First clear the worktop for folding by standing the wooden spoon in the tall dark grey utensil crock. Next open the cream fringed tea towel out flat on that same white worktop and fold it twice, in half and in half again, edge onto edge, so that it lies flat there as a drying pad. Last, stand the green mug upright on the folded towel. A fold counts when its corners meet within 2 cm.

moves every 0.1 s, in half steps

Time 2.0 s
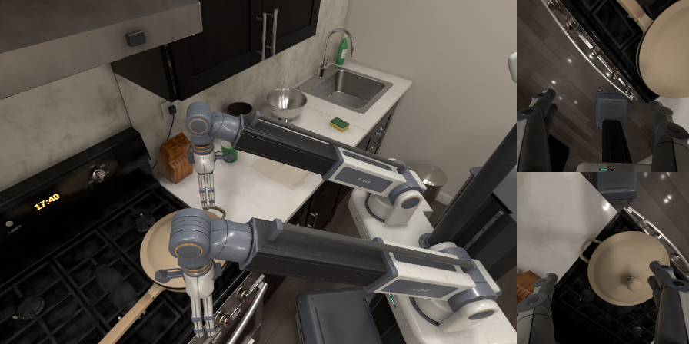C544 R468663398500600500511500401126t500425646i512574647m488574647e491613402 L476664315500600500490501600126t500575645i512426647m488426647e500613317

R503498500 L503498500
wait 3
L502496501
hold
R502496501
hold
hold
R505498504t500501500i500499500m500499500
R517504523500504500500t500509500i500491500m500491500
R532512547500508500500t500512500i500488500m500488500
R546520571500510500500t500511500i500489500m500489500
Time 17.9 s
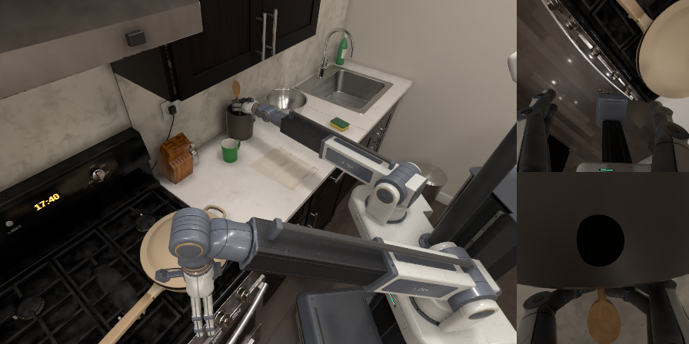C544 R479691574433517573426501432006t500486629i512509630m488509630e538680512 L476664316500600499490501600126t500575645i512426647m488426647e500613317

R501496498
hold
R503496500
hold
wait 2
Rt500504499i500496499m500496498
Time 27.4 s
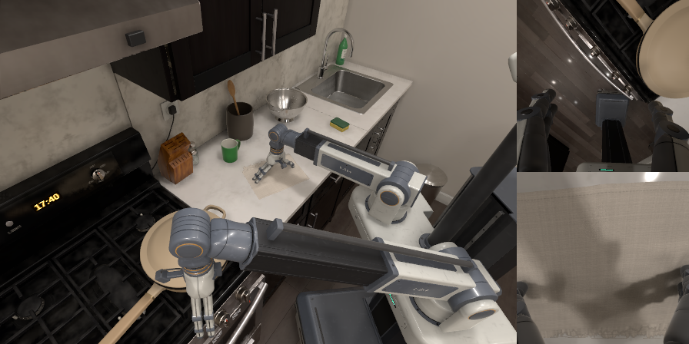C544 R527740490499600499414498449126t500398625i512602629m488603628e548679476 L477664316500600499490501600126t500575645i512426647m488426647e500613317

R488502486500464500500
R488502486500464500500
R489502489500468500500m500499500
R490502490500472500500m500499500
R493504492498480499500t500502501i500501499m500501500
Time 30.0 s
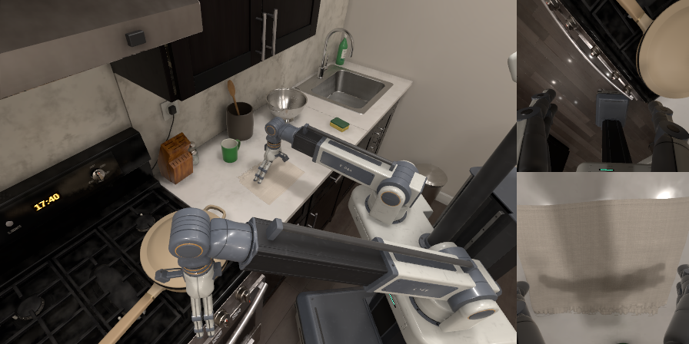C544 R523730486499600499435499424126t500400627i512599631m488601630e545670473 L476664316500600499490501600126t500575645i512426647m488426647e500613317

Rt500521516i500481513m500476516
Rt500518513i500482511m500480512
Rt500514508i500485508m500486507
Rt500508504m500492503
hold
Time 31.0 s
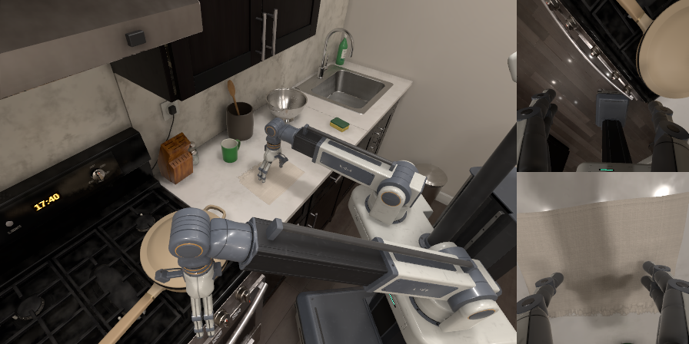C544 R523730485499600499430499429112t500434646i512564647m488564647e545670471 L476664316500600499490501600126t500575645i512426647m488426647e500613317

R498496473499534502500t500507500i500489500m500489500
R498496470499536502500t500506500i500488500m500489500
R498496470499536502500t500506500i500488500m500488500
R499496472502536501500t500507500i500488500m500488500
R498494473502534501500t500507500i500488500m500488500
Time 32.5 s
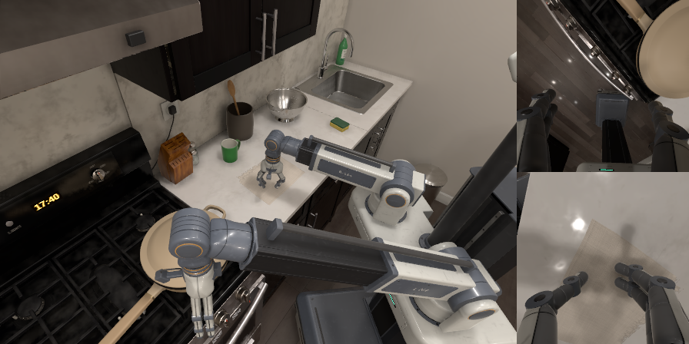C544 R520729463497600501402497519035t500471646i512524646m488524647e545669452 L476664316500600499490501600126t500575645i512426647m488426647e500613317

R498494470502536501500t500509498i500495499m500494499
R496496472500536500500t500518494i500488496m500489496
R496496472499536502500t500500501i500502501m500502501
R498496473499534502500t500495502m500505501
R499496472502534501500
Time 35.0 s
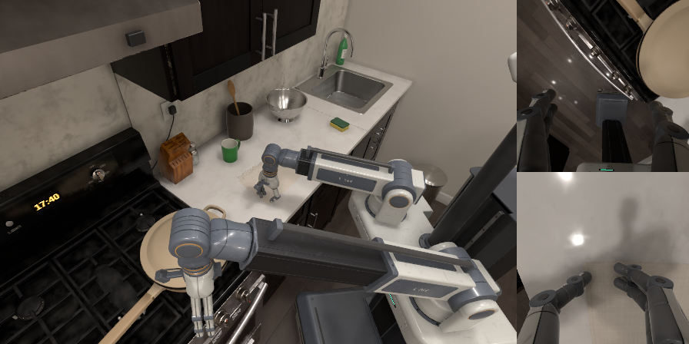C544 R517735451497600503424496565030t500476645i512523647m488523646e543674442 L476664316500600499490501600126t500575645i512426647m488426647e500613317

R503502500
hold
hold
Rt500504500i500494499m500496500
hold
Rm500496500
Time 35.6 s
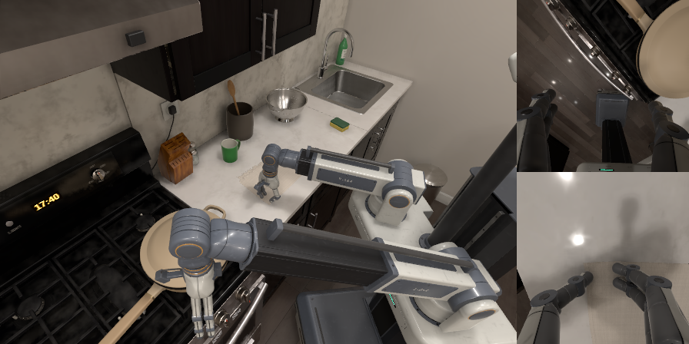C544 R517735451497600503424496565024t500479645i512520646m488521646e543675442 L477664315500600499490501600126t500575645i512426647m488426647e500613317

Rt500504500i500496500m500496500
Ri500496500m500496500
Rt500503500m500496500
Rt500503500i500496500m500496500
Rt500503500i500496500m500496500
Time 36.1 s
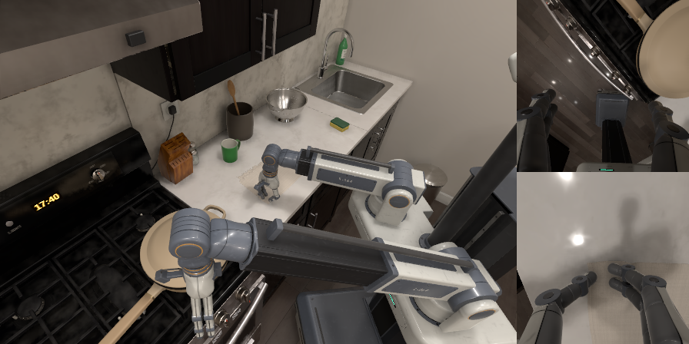C544 R517735451497600503424496565014t500483645i512515646m488515646e543675442 L476664316500600499490501600126t500575645i512426647m488426647e500613317

Rt500503501i500496500m500496500
Rt500503501i500496500m500496500
Rt500503501i500496500m500496500
Rt500504500i500496500m500496500
Rt500504500i500496500m500495500
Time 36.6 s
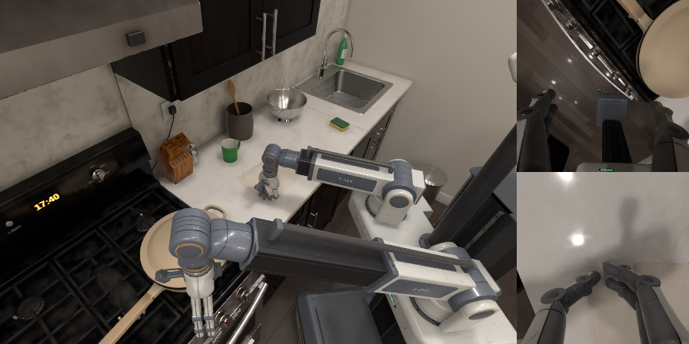C544 R517735451497600503424496565003t500489645i512509646m488510646e543675442 L477664315500600499490501600126t500575645i512426647m488426647e500613317

Rt500504500i500496500m500495500
Rt500504500i500496500m500495500
R502502501t500503501i500496500m500495500
Rt500504501i500495500m500495500
Rt500500501i500495500m500495500
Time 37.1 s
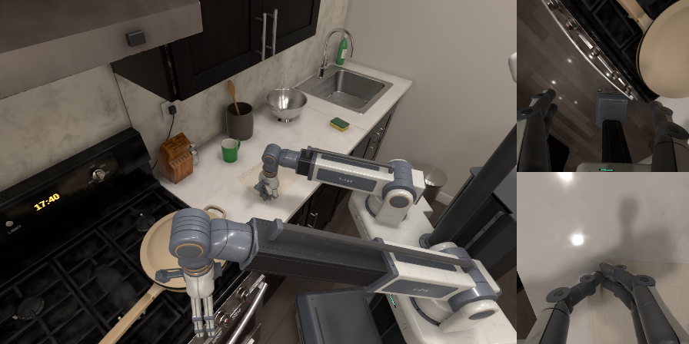C544 R517735451497600503424496565000t500493646i512505647m488505647e543675442 L477664315500600500490501600126t500575645i512426647m488426647e500613317

R501502498t500503499i500497499m500496499
Rt500507497i500493497m500493497
R503502500t500508497
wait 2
R502484504
R501466511500502500500
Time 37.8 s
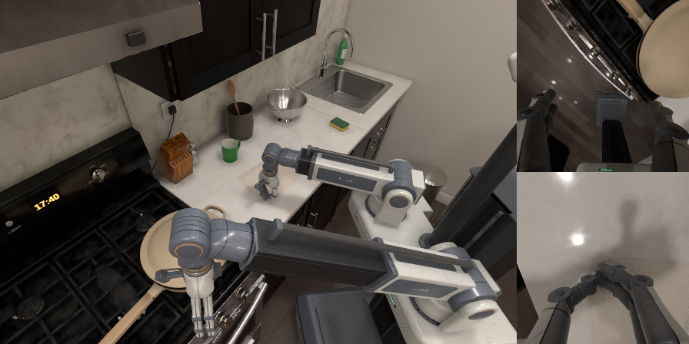C544 R517733452497600503424496565000t500493646i512504647m488504648e544674443 L476664316500600499490501600126t500575645i512426647m488426647e500613317

R504446521500508500500
R505436529500516500500
R506438535500526500500
R507450536500530500500
R509458537500532500500
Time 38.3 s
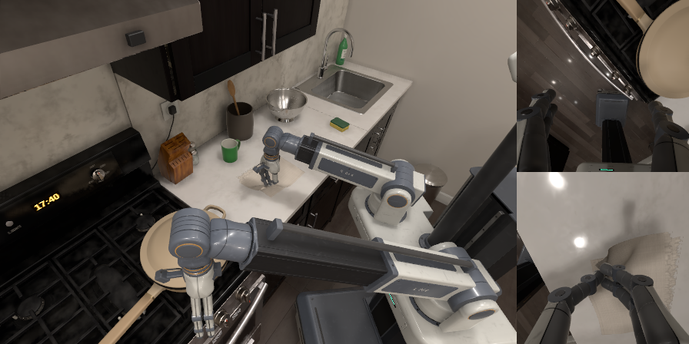C544 R518720460497600503438496578000t500493646i512504647m488504648e543663448 L476664316500600499490501600126t500575645i512426647m488426647e500613317

R507462536500534500500
R507462536501534498500
R506464535501532498500
R506466532500530500500
R505470526500526500500
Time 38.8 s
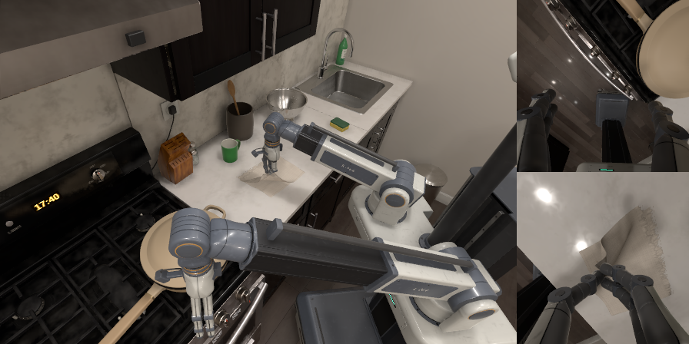C544 R520711469499600503462496593000t500493646i512504647m488504648e543656456 L476664316500600499490501600126t500575645i512426647m488426647e500613317

R506480515502516501500
R504492505
hold
hold
hold
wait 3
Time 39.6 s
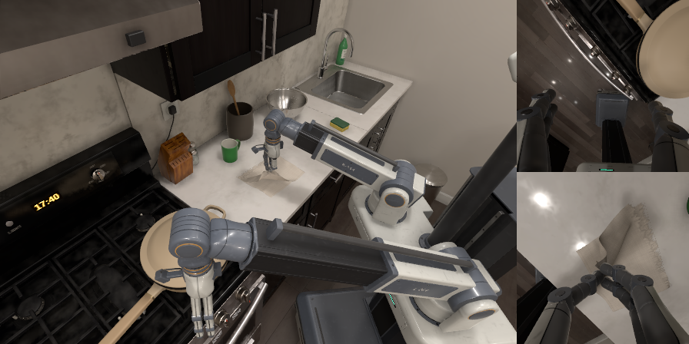C544 R520709470498600504467496594000t500493646i512504647m488504648e543654457 L476664316500600499490501600126t500575645i512426647m488426647e500613317

R511494506500510500500 L508498516500508500500t500494500i500506500m500506500
R521488516500520500500 L515500537500518500500t500488500i500512500m500512500
R529484525500528500500 L520502556500526500500t500488500i500512500m500512500
R534482529500534500500 L521502564500530500500t500490500i500511500m500511500
R535480530500538500500 L523502568500534500500t500493500i500511500m500511500
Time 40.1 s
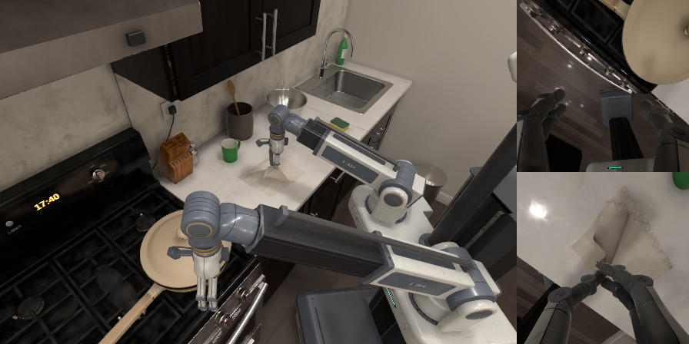C544 R526707475499600504488496599000t500493646i512504647m488504647e547652461 L480665327500600499510501600103t500561646i512441647m488441647e503614326

R535480530500538500500 L523502571500534500500t500495500i500511500m500511500
R535480530500538500500 L523502571500534500500t500495500i500511500m500511500
R535480530501538498500 L522502570500534500500t500494500i500511500m500511500
R535480530501538498500 L523502571502534501500t500493500i500511500m500511500
R535482530500536500500 L523504571502534501500t500492500i500511500m500511500
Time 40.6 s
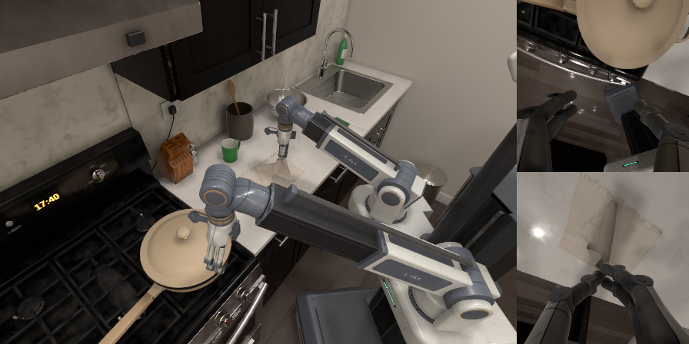C544 R534702483501600504522496597000t500494646i512504647m488504647e553649467 L485666346500600499540501592078t500552646i512457647m488457647e508615342

R535482530500536500500 L525504570500534500500t500491500i500512500m500512500
R535480530500538500500 L525502570500534500500t500491500i500512500m500512500
R532482530501538498500 L523502571501534498500t500491500i500512500m500512500
R532486530501538498500 L522502570501534498500t500491500i500511500m500511500
R528492529500538500500 L522504570500534500500t500489500i500506500m500506500
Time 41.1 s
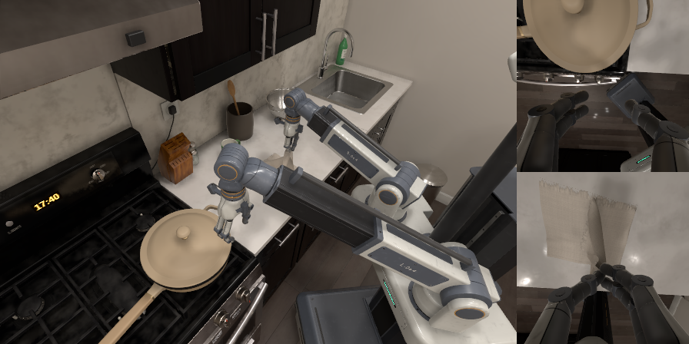C544 R542699492502600503553496585000t500494646i512504647m488504647e559646474 L491667365500600499566501575049t500539646i512473647m488473647e513616358

R527494531500538500500 L523504571502534501500t500488500i500504500m500504500
R526496532501536498500 L523504571502534501500t500487500
R524498531501536498500 L525504570500534500500t500496499i500505499m500505499
R524498531500538500500 L525510570500534500500t500487496i500512497m500512497
R524498531500538500500 L523516571501534498500t500497500i500501500m500501500
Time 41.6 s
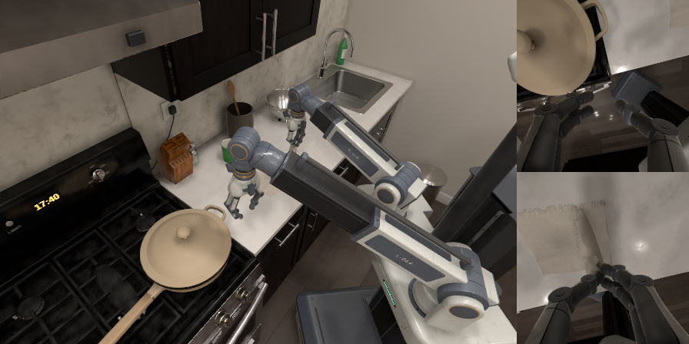C544 R548698500503600502578496562000t500494646i512504647m488504647e563645481 L497670384499600499586501552025t500524644i512482645m488482645e518618374

R524496531501538498500 L523528571501534498500i500497501m500497501
R522496530503538500500 L525538572502534501500i500494501m500494501
R525498530502538501500 L525548572502534501500
R525498530500536500500 L525550572502534501500
R524498531500536500500 L524554574500534500500
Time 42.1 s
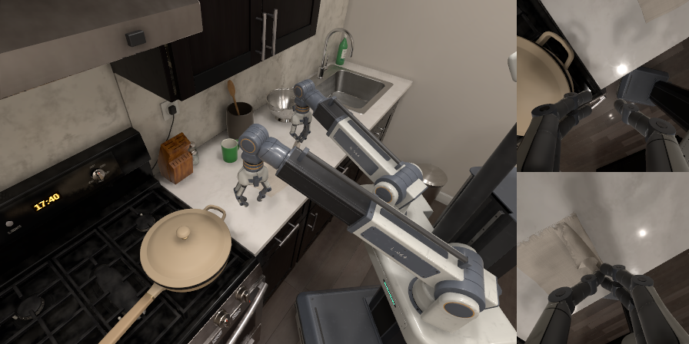C544 R554698508504600501594496533000t500494646i512504647m488503647e567645489 L503682403499600499597501523031t500524646i512477646m488477646e523627390

R524498531501538498500 L525554575500534500500
R525500530500538500500 L526556574502534501500
R528502529502538501500 L525556572502534501500
R531504529502538501500 L525556572502534501500
R532508527502536501500 L524554574500534500500
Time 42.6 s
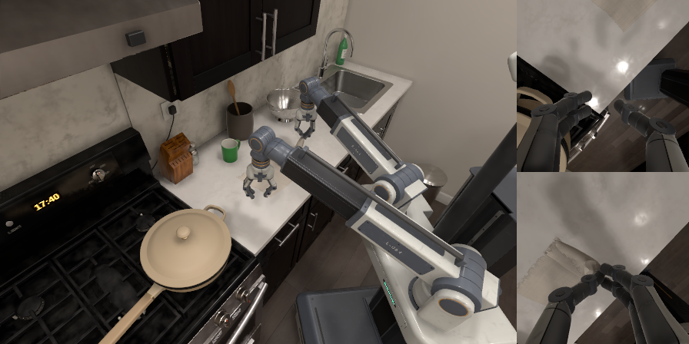C544 R561700517504600500600496499000t500494646i512504647m488503647e572646496 L509697423499600500600501492031t500524646i512477646m488477646e529640406

R532510527500536500500 L524554574502534501500
R535512527500538500500 L525556572503534500500
R535512527502538501500 L525556572503534500500
R535510527502538501500 L525554575502534501500
R534510529502538501500 L526554574500534500500
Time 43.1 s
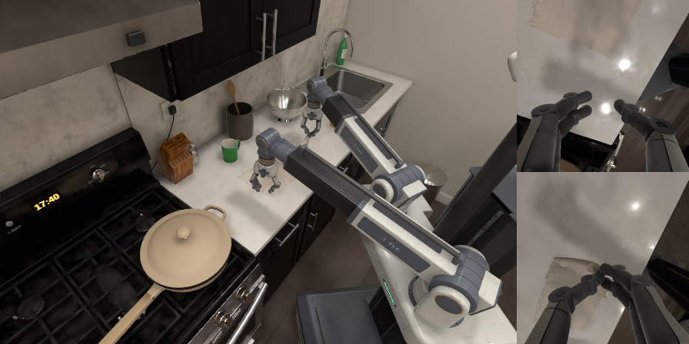C544 R569703525502600499594497465000t500494646i512504647m488503647e579649503 L515712443498600500593502463031t500524646i512477646m488477646e533653423

R534512529503536500500 L525554572500534500500
R533512526501536498500 L522552570502532501500
R534510524500536500500 L523550566502530501500
R527508521502530501500 L518540555502526501500
R521506516502522501500 L515532542502520501500
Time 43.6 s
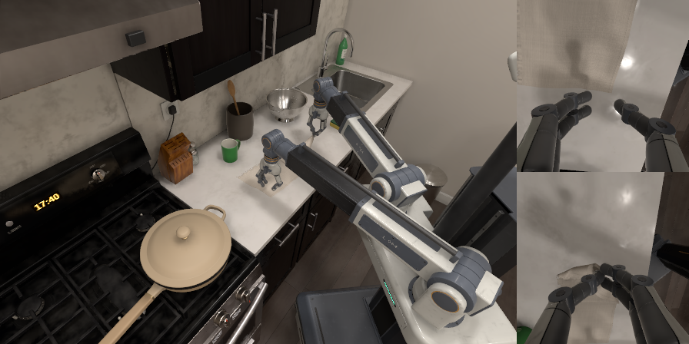C544 R577707532502600499580498439000t500494646i512504647m488503647e586651509 L520725460498600500580502439031t500524646i512477646m488477646e537664439

R511502509500512500500 L510516523503512500500
hold
L500498497500500500500
hold
hold
L501496498
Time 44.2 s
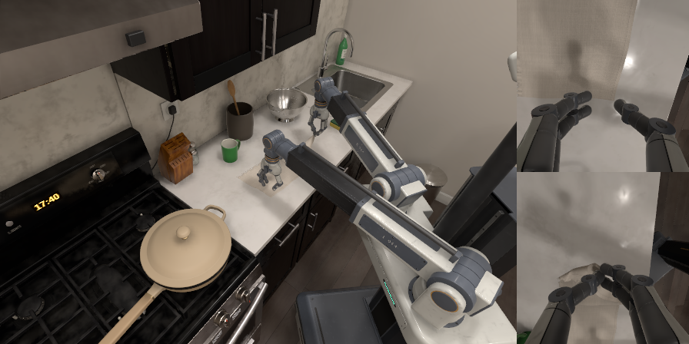C544 R578707532502600498577498437000t500494646i512504647m488503647e587652511 L521727462498600501577502437031t500524646i512477646m488477646e538666441

hold
R501496496 L501494498
L501494496
L501494496
hold
hold
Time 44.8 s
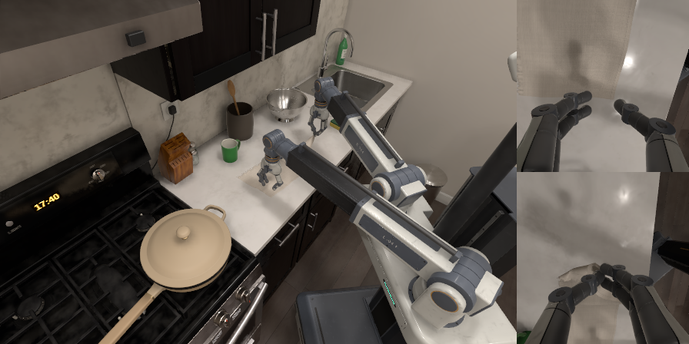C544 R578707532502600498577498437000t500494646i512504647m488503647e587652511 L521726461498600501578502437031t500524646i512477646m488477646e538666441

hold
R504494505 L504516505502508501500
R509494515 L504532511503516502500
R511492519 L505538514503518502500
R511492516 L504532511503516502500
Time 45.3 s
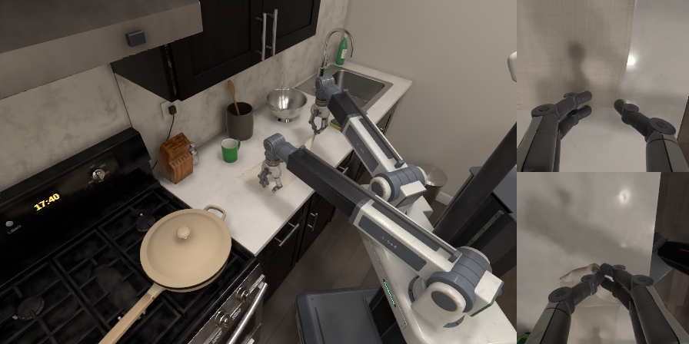C544 R579706535502600498577498437000t500494646i512504647m488503647e588651513 L521732464497600503571504429031t500524646i512477646m488477646e539670442

R508494509 L504520505502510501500
L502506501
hold
hold
hold
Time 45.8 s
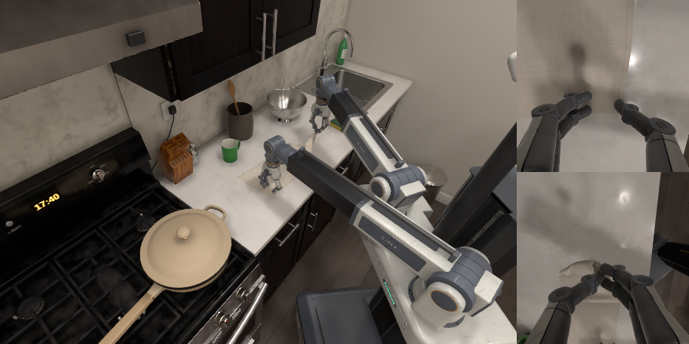C544 R580706536502600498577498437000t500494646i512504647m488503647e588651514 L521734464497600503569504427031t500524646i512477646m488477646e539673443

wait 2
L501500498
hold
L501502498
L501502498
hold
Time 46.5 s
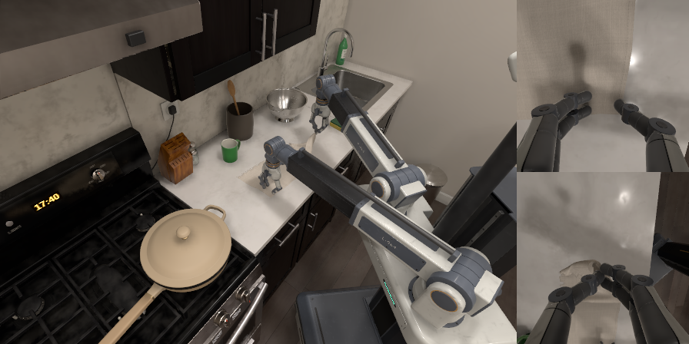C544 R580706536502600498577498437000t500494646i512504647m488503647e588651514 L521735465497600503569504427031t500524646i512477646m488477646e539674443

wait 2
Lt500494499i500504500m500504500
hold
Lt500494499i500504500m500504500
Lt500495500i500505500m500505500
Lt500496500
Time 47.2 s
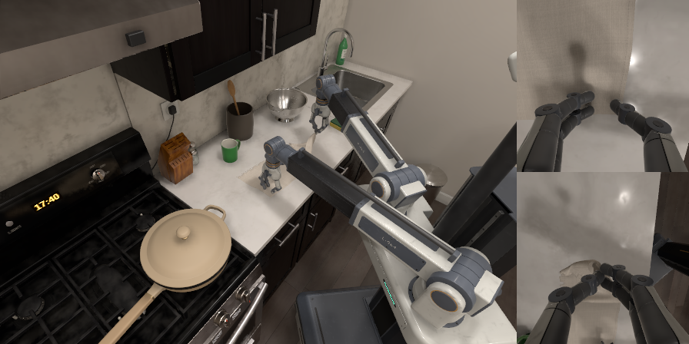C544 R580706536502600498577498437000t500494646i512504647m488503647e588651514 L521735464497600503569504427020t500518645i512481646m488481646e539674443

Lt500496500i500504500m500504500
Lt500496500i500505500m500505500
Lt500496500
Lt500496500i500505500m500505500
Lt500496500i500505500m500505500
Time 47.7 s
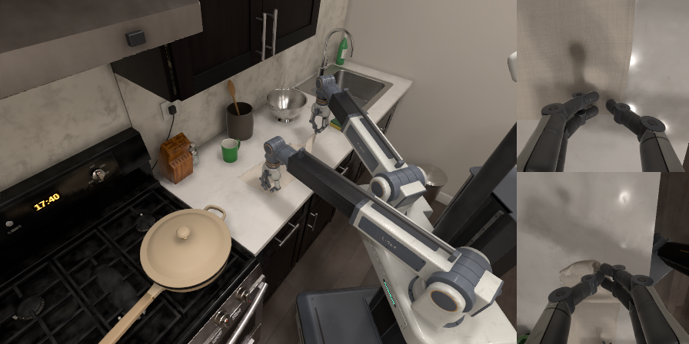C544 R580706536502600498577498437000t500494646i512504647m488503647e588651514 L521735464497600503569504427008t500512645i512487646m488487646e539674443

Lt500496500i500505500m500505500
Lt500496500i500505500m500505500
Lt500496500i500505500m500505500
L501500498t500501500i500501500m500501500
L501502498t500497499i500503499m500503499
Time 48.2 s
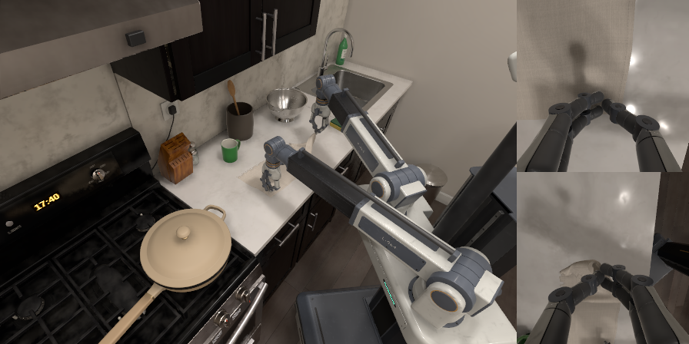C544 R580706536502600498577498437000t500494646i512504647m488503647e588651514 L521735464497600503569504427000t500507645i512494647m488494647e539674443

Lt500494498i500504498m500504498
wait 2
Lt500499500i500501500m500501500
Lt500502500i500499500m500499500
Lt500509501i500492501m500492501
Lt500517501i500485501m500485501
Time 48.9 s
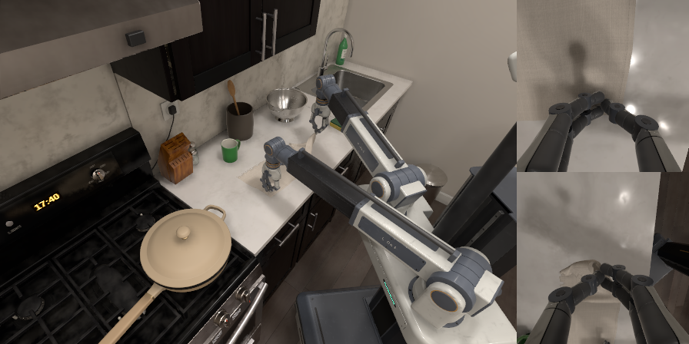C544 R580706536502600498577498437000t500494646i512504647m488503647e588651514 L521736465497600503569504427000t500507645i512493646m488493646e539674443

Lt500518501i500483501m500483501
hold
Li500493500m500493500
Lt500503500
Lt500502500
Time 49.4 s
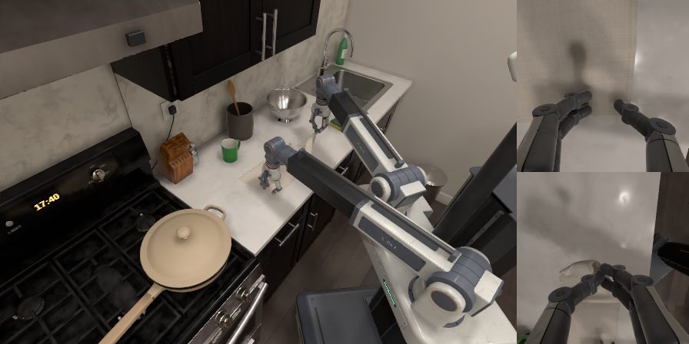C544 R580706536502600498577498437000t500494646i512504647m488503647e588651514 L521736465497600503569504427031t500525646i512476647m488476647e539674443

hold
hold
Lt500500499
Lt500499500
hold
L500498497
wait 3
L501500498t500501500
hold
L501502498
hold
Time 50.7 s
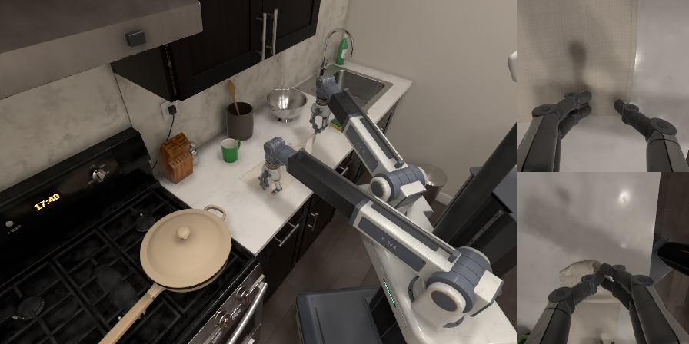C544 R580706536502600498577498437000t500494646i512504647m488503647e588651514 L521736464497600503569504427031t500524645i512476647m488476647e539674443

L501502498
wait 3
Lt500496501i500506500m500506500
hold
hold
Lt500495500i500506500m500506500
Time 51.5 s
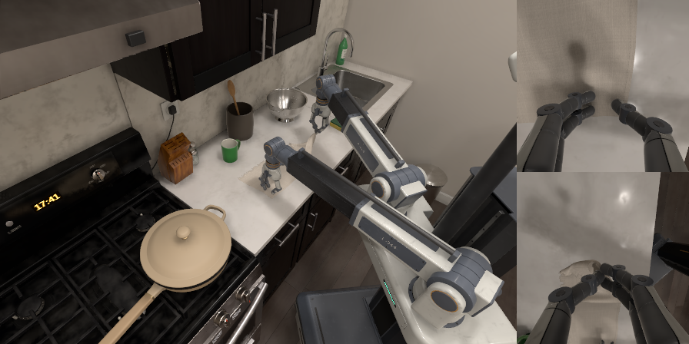C544 R580706536502600498577498437000t500494646i512504647m488503647e588651514 L521736464497600503569504427021t500520646i512482647m488482647e539674443

Lt500494500i500506500m500506500
Li500506500m500506500
L501500498t500495500i500506500m500506500
Lt500495500i500506499m500506499
Lt500495500i500506499m500506499
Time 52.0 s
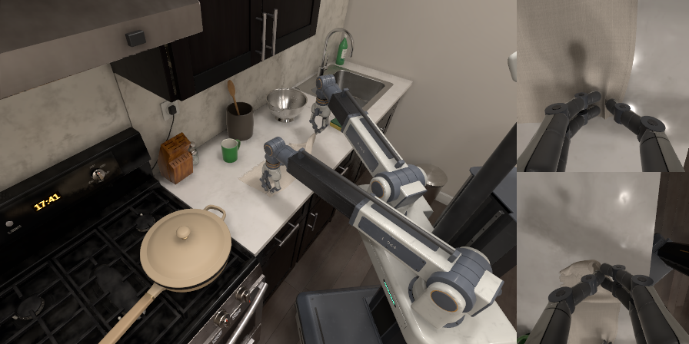C544 R580706536502600498577498437000t500494646i512504647m488503647e588651514 L522736464497600503569504427004t500512645i512490647m488490647e539675443

L498502499t500496501i500506500m500506500
Lt500496500i500505500m500505500
Lt500496500i500505500m500505500
Lt500495500i500506500m500506500
L501502498t500499500i500501500m500501500
L501502498t500495498i500505498m500504498
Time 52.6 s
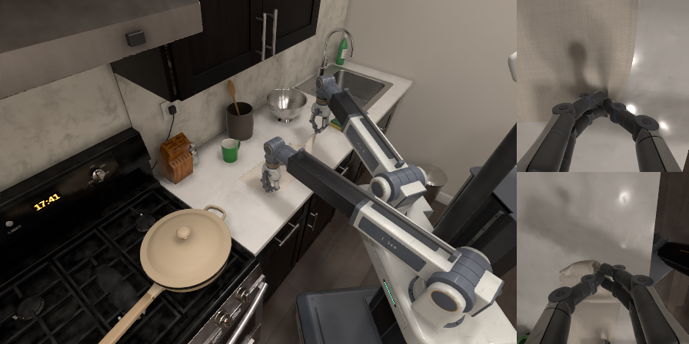C544 R580706536502600498577498437000t500494646i512504647m488503647e588651514 L521736464497600503569504427000t500508646i512495647m488495647e539674443

L501502498t500492497i500507497m500507497
Lt500492497
hold
hold
hold
R492484504505500506500 L497484500503496502500
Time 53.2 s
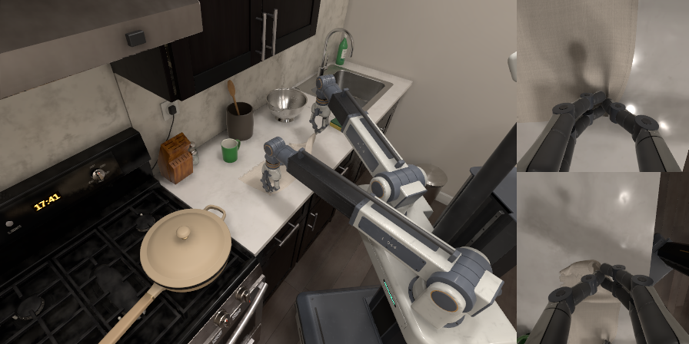C544 R580706536502600498577498437000t500494646i512504647m488503647e588651514 L521736464497600503569504427000t500507646i512496647m488496647e539674443

R486472512510500510500 L493466502504490505500
R477458523513500515500 L489448501507486508500
R471452534517500521500 L484438501510486510500
R467448546517500523500 L478432496511490511500
R468450551520500523500 L473430492512492514500
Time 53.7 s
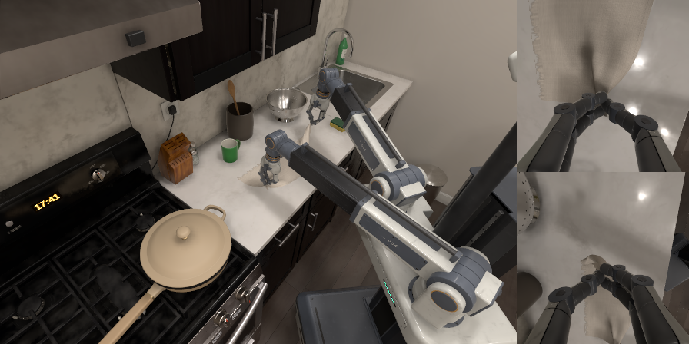C544 R573696544487599510576516438000t500494646i512504647m488503647e590643515 L518724465490599509575514435000t500506646i512499646m488497647e540664440

R467452556520500523500 L470432487513494515500i500504498
R467452556518500522500 L468434486515496517500t500493497
R469454557518500522500 L467436484515498519500
R470456555518500522500 L467440484514500518500
R473462548515500519500 L471448485512500514500
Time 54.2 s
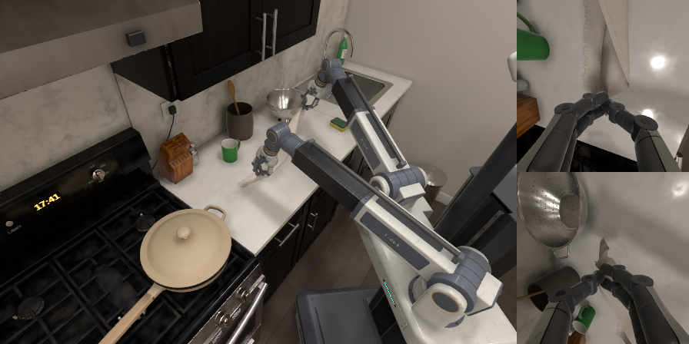C544 R564685559468591525571541442000t500494646i512504647m488503647e591637521 L509707462475595521573533440000t500506646i512500646m488496647e541653431

R477470536512500514500 L477458487510500513500
R488482519 L489474491
R498490503505500504500 L496488495
R501496498
hold
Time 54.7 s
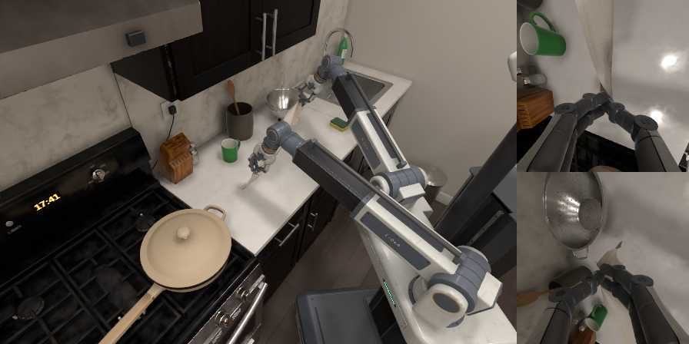C544 R561681564462587531568549445000t500494646i512504647m488503647e592636523 L505702461469592525571539442000t500506646i512500646m488496647e541650427

hold
hold
hold
hold
hold
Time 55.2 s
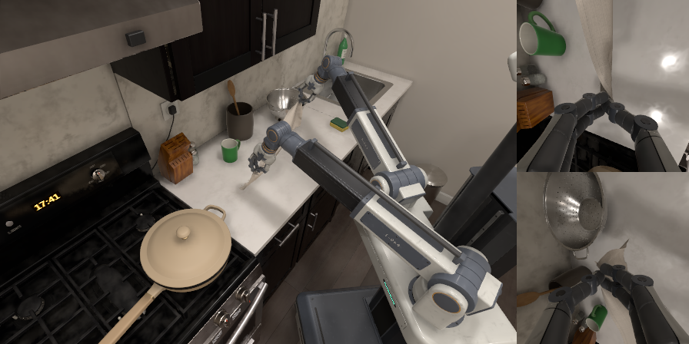C544 R561681564462587531568549445000t500494646i512504647m488503647e592636523 L505702461469592525571539442000t500506646i512500646m488496647e541650427

L501498498
hold
hold
hold
hold
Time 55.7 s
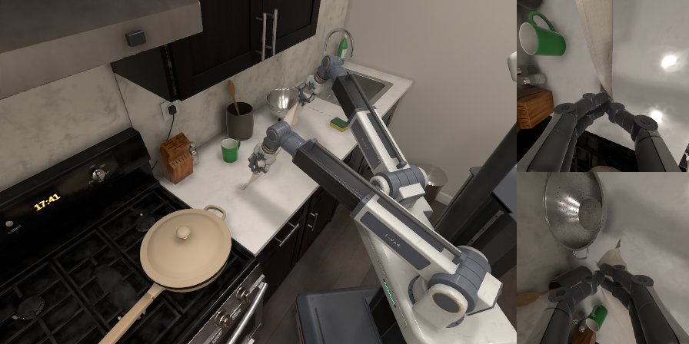C544 R561681564462587531568549445000t500494646i512504647m488503647e592636523 L505702461469592525571539442000t500506646i512500646m488496647e541650427

hold
hold
hold
hold
hold
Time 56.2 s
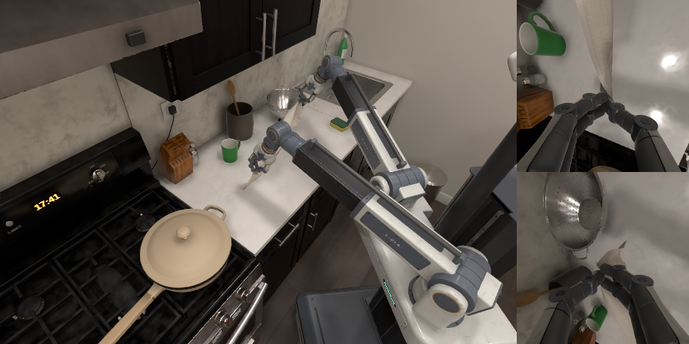C544 R561681564462587531568549445000t500494646i512504647m488503647e592636523 L505702461469592525571539442000t500506646i512500646m488496647e541650427

hold
hold
hold
hold
R512520491 L510510490
